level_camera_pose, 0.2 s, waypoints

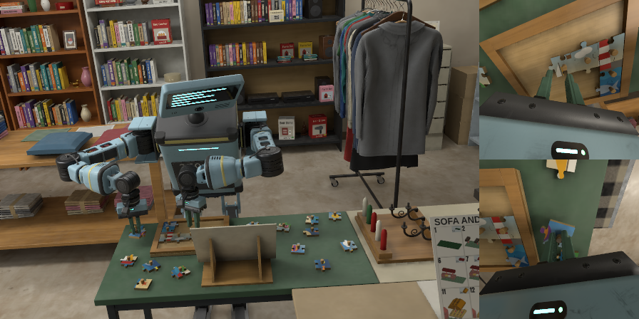R -462 902 1546, 0 100 1, -98 0 -22, 11. L -235 889 1545, 0 100 0, -86 0 51, 26. Base. Camera 962, -2 38 93, 100 6 0
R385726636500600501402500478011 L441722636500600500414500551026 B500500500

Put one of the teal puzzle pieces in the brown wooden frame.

R395720633500600501405500470000 L452721638500600500410500544026
